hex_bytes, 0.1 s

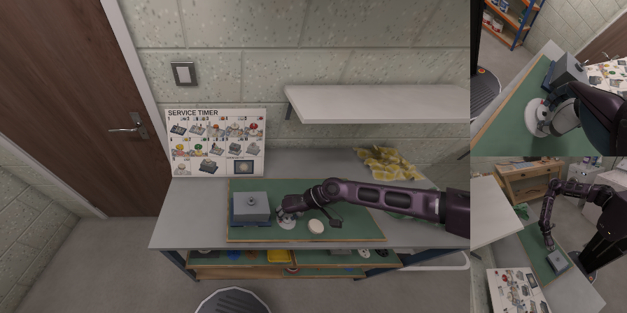R 185 547 247, 0 100 0, -99 0 14, 24, tips 12 22 105, 20 59 105, 5 58 105, -8 36 47, -18 35 43. Base. Camera 577, 0 70 72, 100 0 0

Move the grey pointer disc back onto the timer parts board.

800800800800800800DD17F378D81A80D84080D80084080D800800800800800800800800800
